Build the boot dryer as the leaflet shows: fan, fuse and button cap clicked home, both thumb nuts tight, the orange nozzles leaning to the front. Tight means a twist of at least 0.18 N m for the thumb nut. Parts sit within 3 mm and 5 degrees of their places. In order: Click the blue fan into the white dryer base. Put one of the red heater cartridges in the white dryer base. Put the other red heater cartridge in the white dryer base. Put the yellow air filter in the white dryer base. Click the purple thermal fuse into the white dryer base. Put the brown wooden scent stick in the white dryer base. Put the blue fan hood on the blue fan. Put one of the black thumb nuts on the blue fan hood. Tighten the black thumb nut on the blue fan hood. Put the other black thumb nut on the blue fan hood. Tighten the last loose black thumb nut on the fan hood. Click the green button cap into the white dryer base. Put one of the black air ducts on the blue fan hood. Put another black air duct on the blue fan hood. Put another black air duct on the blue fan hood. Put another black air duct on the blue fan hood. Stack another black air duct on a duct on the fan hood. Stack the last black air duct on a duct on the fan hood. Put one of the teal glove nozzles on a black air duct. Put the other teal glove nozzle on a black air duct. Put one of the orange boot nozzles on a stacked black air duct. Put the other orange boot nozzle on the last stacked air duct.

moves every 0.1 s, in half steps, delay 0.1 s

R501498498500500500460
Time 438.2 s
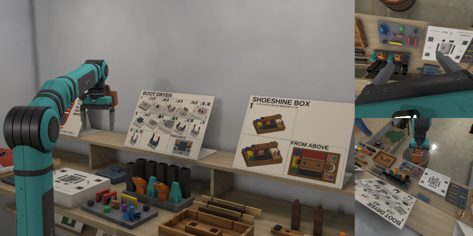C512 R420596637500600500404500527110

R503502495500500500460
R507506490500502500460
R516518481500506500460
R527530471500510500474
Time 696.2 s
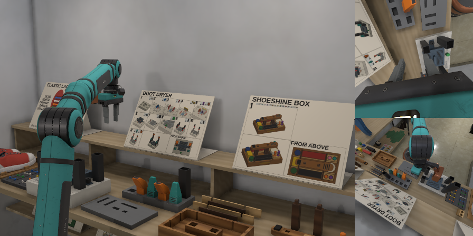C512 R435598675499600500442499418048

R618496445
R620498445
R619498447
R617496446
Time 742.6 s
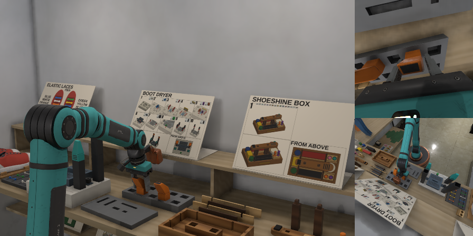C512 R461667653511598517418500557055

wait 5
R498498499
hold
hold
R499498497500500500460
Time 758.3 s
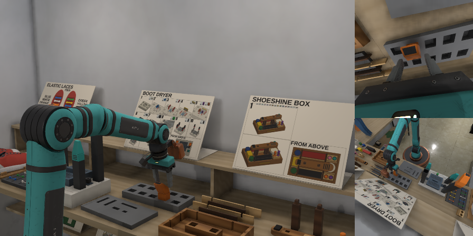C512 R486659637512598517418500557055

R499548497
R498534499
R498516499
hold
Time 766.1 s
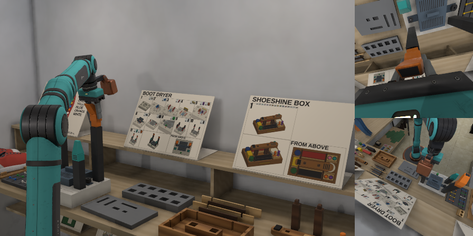C512 R411592672512598516418500557039

R502510496
R501508498
R501504498
hold
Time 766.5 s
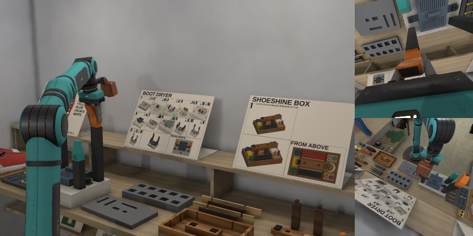C512 R411594672512598516418500557039

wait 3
R502500496
R502504496
R501508498
R501510498
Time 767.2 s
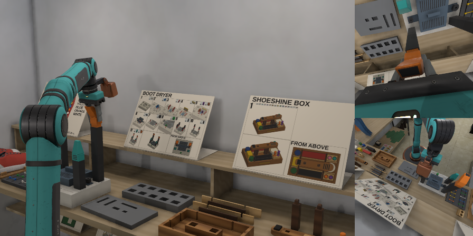C512 R411595672512598516418500557039

R499510497
R500510496
R499508497
R501508498
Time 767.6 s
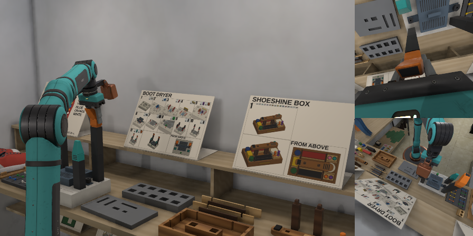C512 R411597672512598517418500557039

hold
hold
R501502498500498500517
hold
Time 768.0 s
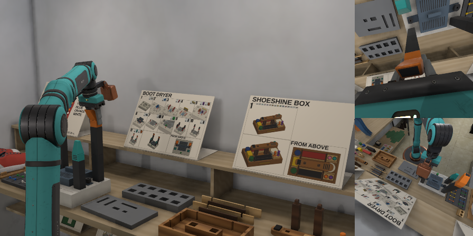C512 R411598672512598517418500557039

hold
hold
hold
R502498496
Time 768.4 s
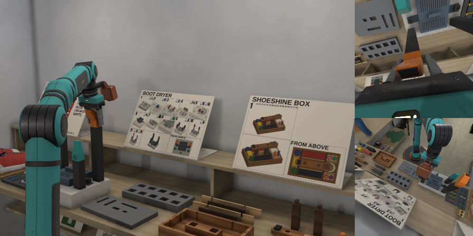C512 R411599672512598517418500557056

hold
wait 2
R503490499
R502480501
R505464503
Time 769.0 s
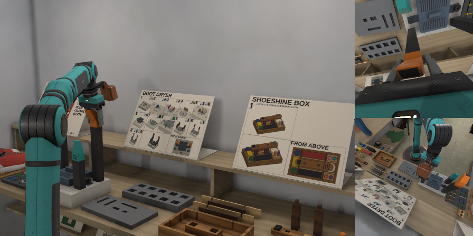C512 R411598672512598517417500556056

R506452505
R509440509
R508436510
R507432508
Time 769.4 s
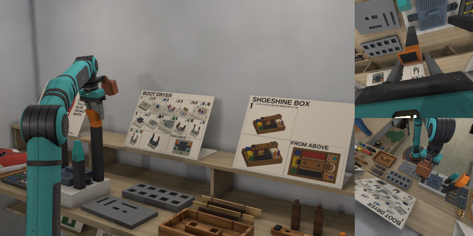C512 R412589674512598517418500557056

R508432502500500500540
R519434478500502500540
R534446454500502500531
R554464426
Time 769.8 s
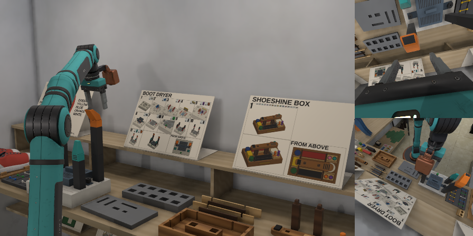C512 R414578673512598516418500557096

R566482409
R572494401
R570498400
R570498400
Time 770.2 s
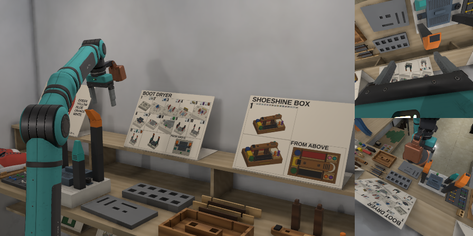C512 R427575656512598517418500557100

R570498400
R569498404
R564498410
R555498424
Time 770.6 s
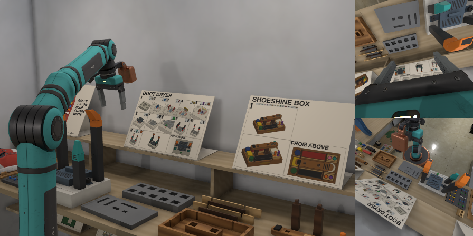C512 R438575641511598517418500557100

R544498439
R529498456
R518496471
R508496484
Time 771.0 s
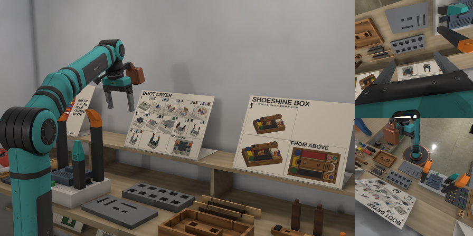C512 R445575631511598517418500557100

R503498493
hold
hold
hold
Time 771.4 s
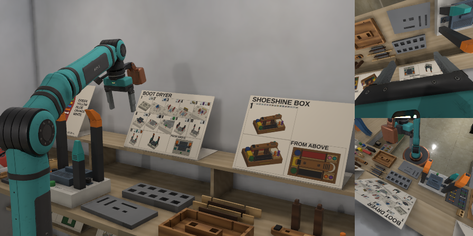C512 R446575630512598517418500557100

hold
hold
hold
hold
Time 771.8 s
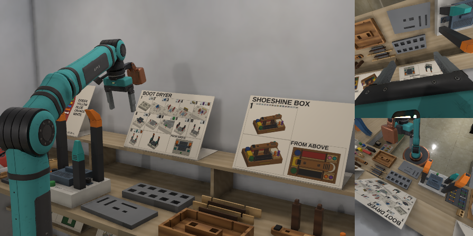C512 R446575630512598516418500557100

hold
hold
hold
hold
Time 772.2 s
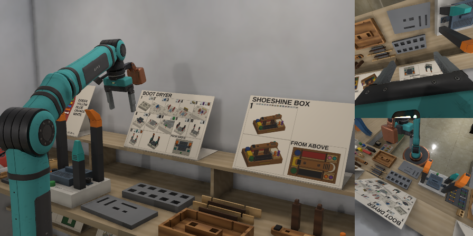C512 R446575630512598516418500557100

done
